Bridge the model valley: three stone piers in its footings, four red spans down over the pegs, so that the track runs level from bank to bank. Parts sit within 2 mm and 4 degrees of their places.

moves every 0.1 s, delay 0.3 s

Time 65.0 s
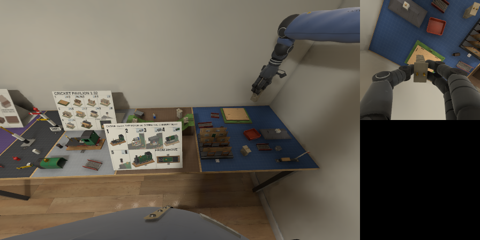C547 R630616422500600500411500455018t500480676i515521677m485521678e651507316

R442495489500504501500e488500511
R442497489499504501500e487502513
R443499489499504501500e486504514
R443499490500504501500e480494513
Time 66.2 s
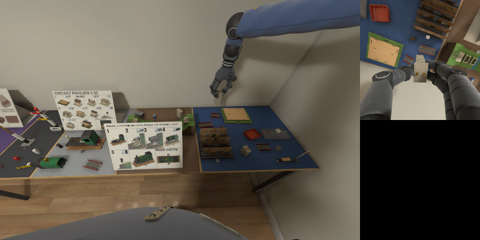C547 R560614410499600500404499473018t500480676i515521677m485521678e627498331

R443505489500504501500e470508519
R444505489500504501500
R444506489500504501500
R444508489500504501500
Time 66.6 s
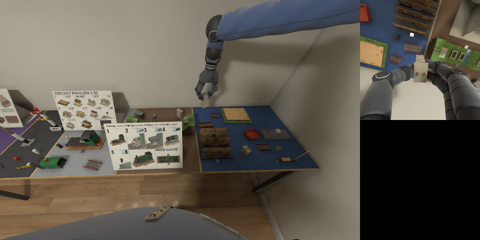C547 R536616405498600500402499479018t500480676i515521677m485521678e615499338

R444510489500504500500e462511518
R444511489500504500500e460510517
R444514489500504501500e461513516
R446517490500503501500
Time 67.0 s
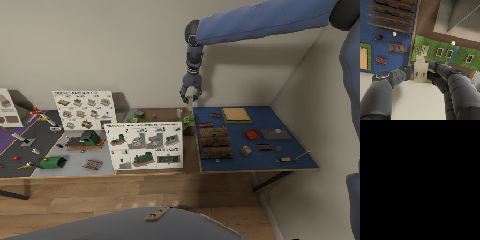C547 R513620401498600500401498485018t500480676i515521677m485521678e600503346

R449522490501503501500
R452527491501503501500
R458533492500503501500
R465537493500503500500e468529512
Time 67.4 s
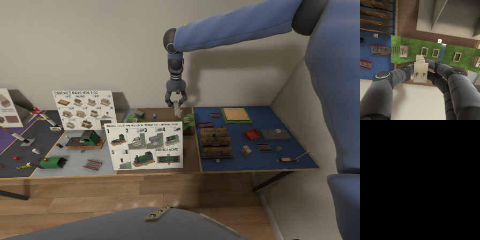C547 R490627397498600500400498490018t500480676i515521677m485521678e583509353

R475537495501503500500e477526509
R485534496e486525507
R493530497501502501500e494522505
R497524498e497519504
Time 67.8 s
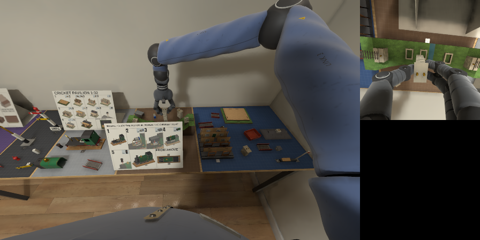C547 R474642395498600500400498495018t500480676i515521677m485521678e570520357

R500516499
R500509500
R499504499
R499501499
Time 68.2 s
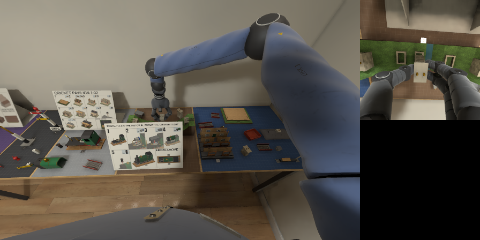C547 R471654394498600501400498497018t500480676i515521677m485521678e568528359

hold
R500499499
hold
hold
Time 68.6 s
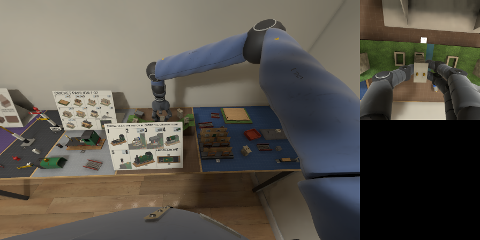C547 R471656394497600501400497497018t500480676i515521677m485521678e568529359

hold
hold
R499499500
hold
R500499500t500517493m500483493
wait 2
R499499499
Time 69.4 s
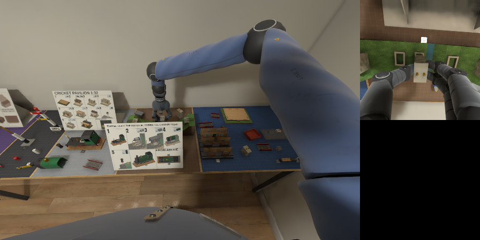C547 R471656394497600501400497497018t500480676i515521677m485521678e568529359

R499500499t500519492m500485495
R500501499499500501500
R501502499
R501503499
R499504498
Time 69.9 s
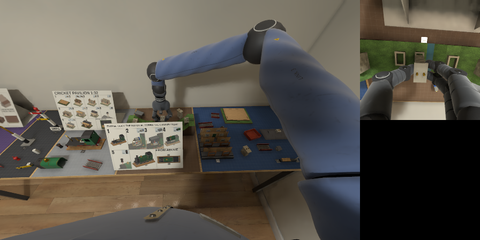C547 R472657394497600501400497497018t500480676i515521677m485521678e569529359

R499504499
R499504499
R499503499
R499504499
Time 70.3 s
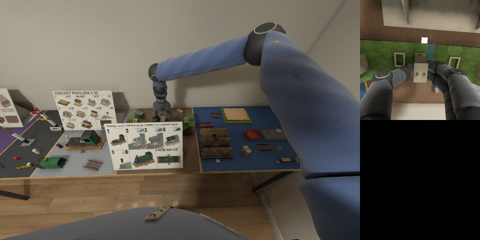C547 R472659394496600500400496497018t500480676i515521678m485521678e569531359

R499504500
R500504500
R500504499
R499503499
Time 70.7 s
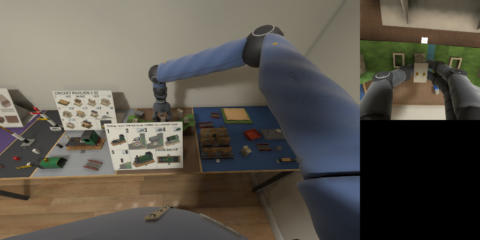C547 R472661394496600500400496497018t500480676i515521678m485521678e569533360

R499502499
hold
hold
Rt500509497i500493498m500492498
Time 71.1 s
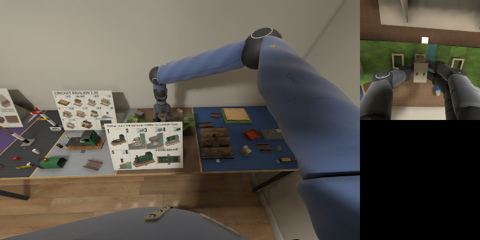C547 R472663394496600500400496497018t500480676i515521678m485521678e569534360

Rt500499500i500499500m500499500
Rt500498500i500501500m500501500
R500501499t500498500i500503500m500503500
Rt500497500i500504500m500504500
Rt500492500i500508500m500508500
Rt500492500i500507500
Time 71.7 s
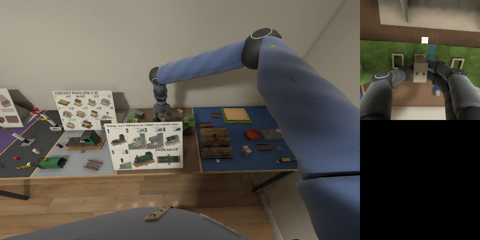C547 R472663394496600500400496497022t500478676i515522678m485522678e569534360

Rt500494500
Rt500497500i500502500
hold
R499496499
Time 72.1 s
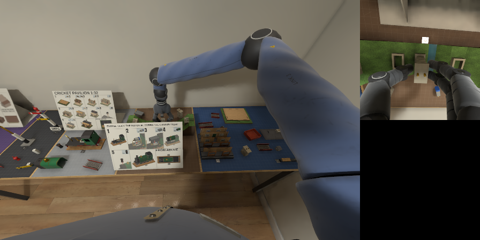C547 R472663394496600500400496497038t500470676i515530678m485530678e569534360

R499491499
R499481499
R500470500500499500500
R504463506500494500500t500492500i500508500m500508500
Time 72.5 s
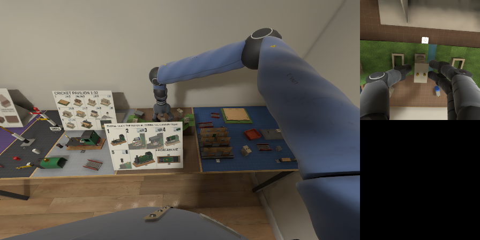C547 R472662394496600500400496497039t500468676i515531678m485530678e569533360

R512460515500489500500e506471494
R522466525500485499500e506470493
R529476533500482499500
R531487537500481499500
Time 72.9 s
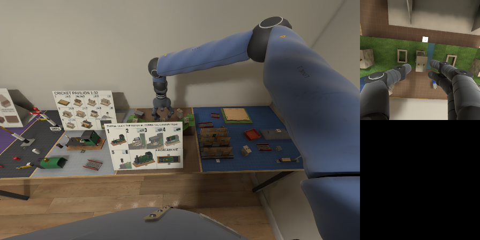C547 R474648397496600500401496489050t500463676i515536678m485536678e572523358

R531495537500480498500
R531502536501480498500
R531509536501481498500
R528515533501483499500e494505502
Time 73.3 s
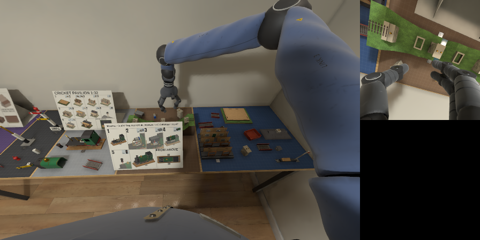C547 R487641412497600499407497462055t500461676i515538678m485538678e574516356

R522522527501485499500
R515526519502487499500
R509526510502490499500
R504521504501494499500
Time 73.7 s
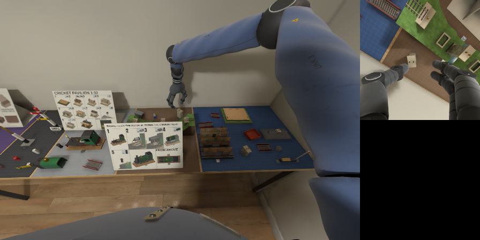C547 R499648426499600498420498440055t500460676i515538678m485538678e573517356

R501514501501497499500
R499507499501499500500
R498502498
hold
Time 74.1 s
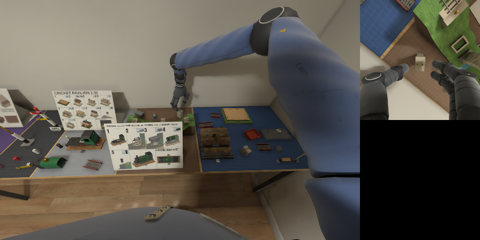C547 R502657429500600499427499432055t500460676i515538678m485538678e571522358

R499499499
hold
R498501500t500505500i500495500m500495500
R497505500
R497511500500501500500i500495500m500495500
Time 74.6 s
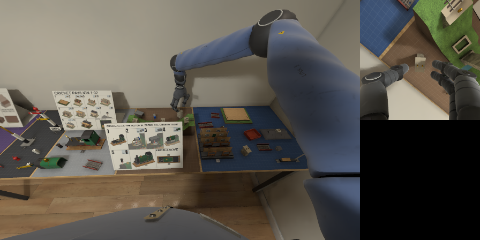C547 R502658429500600500427500432055t500460676i515538678m485538678e572523358

R498516500t500503500
R499519500t500508498i500494498m500493498
R499520499t500502500i500498500m500497500
R499516499t500508499i500493499m500493499
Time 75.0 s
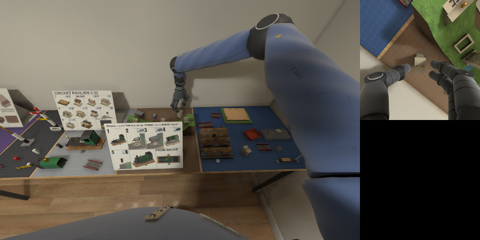C547 R502663430500600500426499432045t500465676i515533678m485533678e571527359

R499510499t500502501i500497501m500497501
R499505499i500497501
Rt500506499i500495499m500494499
Rt500500501i500499500m500499500
